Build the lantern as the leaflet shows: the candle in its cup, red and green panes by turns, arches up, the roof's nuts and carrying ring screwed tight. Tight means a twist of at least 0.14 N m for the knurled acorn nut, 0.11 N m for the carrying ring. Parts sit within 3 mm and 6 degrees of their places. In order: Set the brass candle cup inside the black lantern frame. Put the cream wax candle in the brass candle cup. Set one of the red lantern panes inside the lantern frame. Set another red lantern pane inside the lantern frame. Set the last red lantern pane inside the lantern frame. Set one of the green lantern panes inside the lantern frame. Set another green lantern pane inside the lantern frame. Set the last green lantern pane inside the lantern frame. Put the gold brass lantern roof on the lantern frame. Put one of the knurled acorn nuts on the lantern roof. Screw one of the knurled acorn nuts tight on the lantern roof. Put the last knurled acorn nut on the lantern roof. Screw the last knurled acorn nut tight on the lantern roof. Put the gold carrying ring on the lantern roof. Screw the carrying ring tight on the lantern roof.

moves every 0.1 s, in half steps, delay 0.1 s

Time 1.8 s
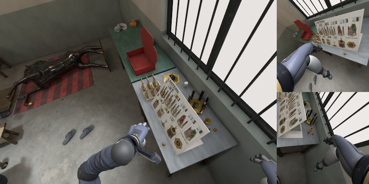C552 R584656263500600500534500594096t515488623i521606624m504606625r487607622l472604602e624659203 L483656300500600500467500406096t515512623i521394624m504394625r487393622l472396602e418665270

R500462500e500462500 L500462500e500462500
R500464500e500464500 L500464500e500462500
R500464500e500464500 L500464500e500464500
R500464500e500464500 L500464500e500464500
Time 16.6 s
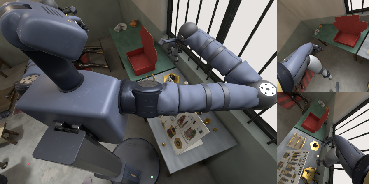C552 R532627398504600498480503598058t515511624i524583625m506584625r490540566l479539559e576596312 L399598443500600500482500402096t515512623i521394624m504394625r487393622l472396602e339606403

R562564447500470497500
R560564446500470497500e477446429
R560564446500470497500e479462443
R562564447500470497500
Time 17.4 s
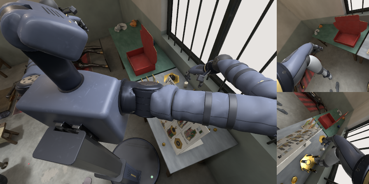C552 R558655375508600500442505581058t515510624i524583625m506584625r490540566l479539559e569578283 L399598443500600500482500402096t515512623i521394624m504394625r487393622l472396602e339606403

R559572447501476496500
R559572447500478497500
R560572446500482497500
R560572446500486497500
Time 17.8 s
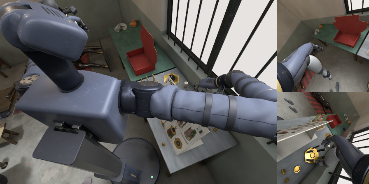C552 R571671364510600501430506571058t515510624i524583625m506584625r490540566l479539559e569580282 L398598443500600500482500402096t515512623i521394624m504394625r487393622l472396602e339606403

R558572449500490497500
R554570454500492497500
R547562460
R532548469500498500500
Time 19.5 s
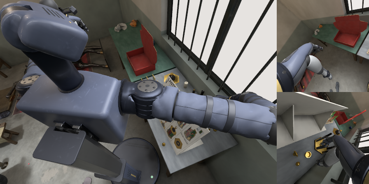C552 R587692350511599502425507566058t515510624i524583625m506584625r490540566l479539559e571591285 L399598443500600500482500402096t515512623i521394624m504394625r487393622l472396602e339606403

Re491522483
R500498500e492522484
Re491526483
Re491526483
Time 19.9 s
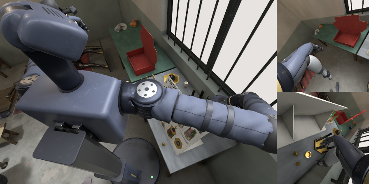C552 R587692350511599502425507566058t515510624i524583625m506584625r490540566l479539559e569595282 L399598443500600500482500402096t515512623i521394624m504394625r487393622l472396602e339606403

Re491530485
Re488534483
Re485538480
Re485540483
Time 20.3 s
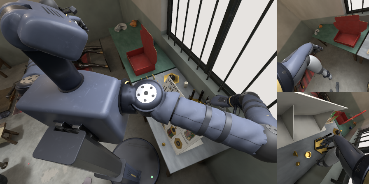C552 R587692350511599502425507566058t515510624i524583625m506584625r490540566l479539559e567602278 L399598443500600500482500402096t515512623i521394624m504394625r487393622l472396602e339606403

Re484544485
Re481546485
Re482548491
Re479550491
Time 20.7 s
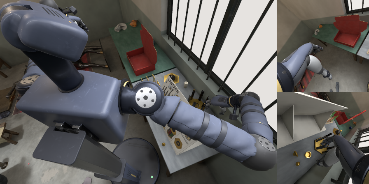C552 R587692350511599502425507566058t515510624i524583625m506584625r490540566l479539559e564611275 L399598443500600500482500402096t515512623i521394624m504394625r487393622l472396602e339606403

Re478554495
R500516500e483544502
R502536501e494528511
R504552501e478562515
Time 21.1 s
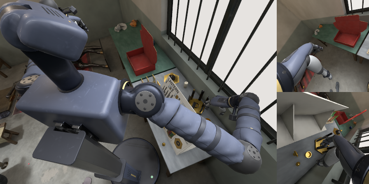C552 R587694350511599502425507566058t515510624i524583625m506584625r490540566l479539559e560621274 L398598443500600500482500402096t515512623i521394624m504394625r487393622l472396602e339606403

R504558501e453604524
R499564502e446610534
R499566502e453586540
R500566500e462568542
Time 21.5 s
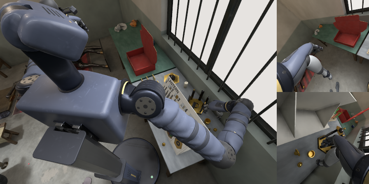C552 R587707350510599502425506566058t515510624i524583625m506584625r490540566l479539559e552639279 L399598443500600500482500402096t515512623i521394624m504394625r487393622l472396602e339606403

R500566500e468554541
R500566500e473544540
R502562501e479536540
R502552501e484526533
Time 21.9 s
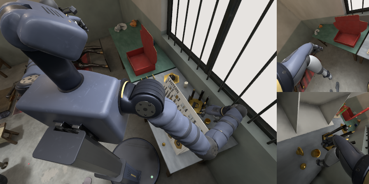C552 R588721350510599502425506566058t515510624i524583625m506584625r490540566l479539559e545651288 L399598443500600500482500402096t515512623i521394624m504394625r487393622l472396602e339606403

R502540501t500501500i500499500m500499500e490518525
R497530500t500505500i500495500m500495500e492512517
R496522502
R505504504498500499500t500505500i500495500m500495500
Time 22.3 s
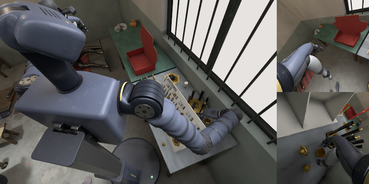C552 R587729350511599502425506566053t515513624i524580625m506581625r490540566l479539559e542656294 L398598442500600500482500402096t515512623i521394624m504394625r487393622l472396602e339606403

Rt500504500i500495500m501495500
Rt500504500i500495500m501495500
Rt500504500i500495500m500495500
Rt500504500i500495500m500495500
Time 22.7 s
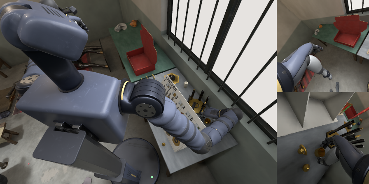C552 R588729350511599502425507566042t515518624i524574625m507575625r490540566l479539559e542656294 L398598443500600500482500402096t515512623i521394624m504394625r487393622l472396602e339606403

Rt500504500i500495500m500495500
Rt500504500i500495500m500495500
Rt499500500i500499500m500495500
Rm500495500
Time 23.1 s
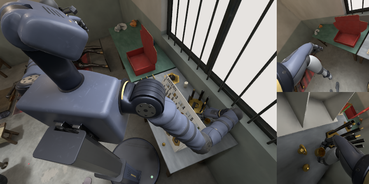C552 R588729350511599502425507566034t515521625i524570626m506569625r490540566l479539559e542656294 L399598443500600500482500402096t515512623i521394624m504394625r487393622l472396602e339606403

Rt500504499i499497499m500499499
Rt501512498i499495499m500497498r500500499l500500499
Rt501513498i499495499r500500497l500500497
Rt501513498i499494499m500495499
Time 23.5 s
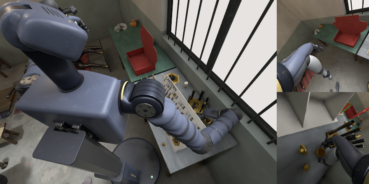C552 R588729350511599502425507566032t515521624i524569625m506568625r490540565l479539559e542656294 L399598443500600500482500402096t515512623i521394624m504394625r487393622l472396602e339606403

R498490499i499493499r500500497l501500497
R498472499m499494498r500500497l501501498
R500446500l501501498e509482469
R501422498r500500497l500500498e519470459
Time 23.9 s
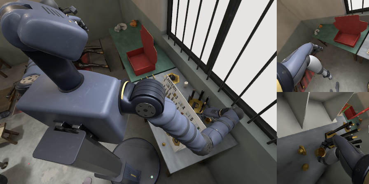C552 R588726350511599502425507566031t515522624i524569626m506568626r490540562l479540556e542655293 L399598443500600500482500402096t515512623i521394624m504394625r487393622l472396602e339606403

R501406498t501514497i499492498m500494498l500500498e526456451
R498396499t501516497i499491498m500493498r500501497l500500498e527452453
R497392500t501517496l500501498e523456462
R497392500e518464474
